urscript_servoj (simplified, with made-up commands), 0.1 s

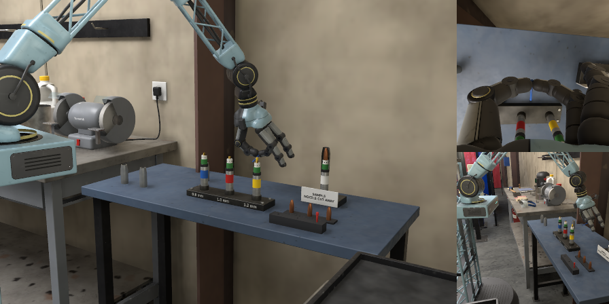R joints 3 39 -10 103 23 24 45, 797 -131 118, 30 -1 -96, 23 -97 8, 0, tips 0 -14 157, 30 96 176, 0 9 159, -30 95 177. Torso joints 560. Camera -339 -1160 449, 68 70 -20, 72 -69 0
servoj([0.0565, 0.6781, -0.1831, 1.7918, 0.4088, 0.4112, 0.7940])
rq_move(255)
set_thumb([0.000, -0.014, 0.157])
set_index([0.030, 0.096, 0.176])
set_middle([0.000, 0.009, 0.159])
set_ring([-0.030, 0.095, 0.177])
set_torso([0.560])

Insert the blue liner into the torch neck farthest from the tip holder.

servoj([0.0625, 0.6183, -0.1605, 1.8847, 0.4911, 0.2516, 0.8421])
set_thumb([0.000, -0.010, 0.155])
set_index([0.030, 0.095, 0.176])
set_middle([0.000, 0.003, 0.156])
